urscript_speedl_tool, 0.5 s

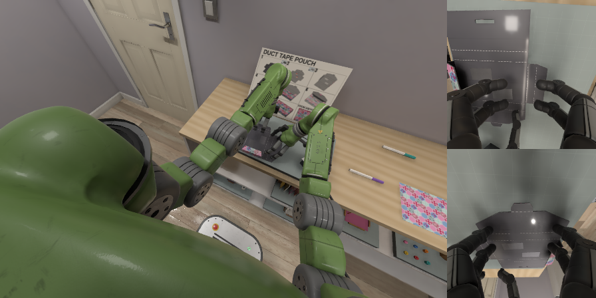R 236 604 396, -36 92 17, -43 0 -90, 99, tips 18 -55 146, 18 60 146, -18 55 147, -18 -55 147. L 187 586 496, -5 100 -8, 42 9 90, 42, tips 19 29 131, 18 -29 131, -18 -28 130, -18 28 131. Base. Camera 649, 0 85 53, 100 0 0

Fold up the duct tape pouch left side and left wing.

speedl(in_tool([0.000, -0.001, 0.000, 0.00, 0.00, 0.00]), a=5) # right
rq_move(61) # right
set_thumb([0.000, 0.000, 0.000]) # right
set_index([0.000, 0.000, 0.000]) # right
set_middle([0.000, 0.000, 0.000]) # right
set_ring([0.000, 0.000, 0.000]) # right
speedl(in_tool([0.000, 0.050, 0.007, 0.05, -0.01, 0.00]), a=5) # left
rq_move(171) # left
set_thumb([0.000, 0.000, 0.000]) # left
set_index([0.000, 0.000, 0.000]) # left
set_middle([0.000, 0.000, 0.000]) # left
set_ring([0.000, 0.000, 0.000]) # left
set_base([0.000, 0.000, 0.000])
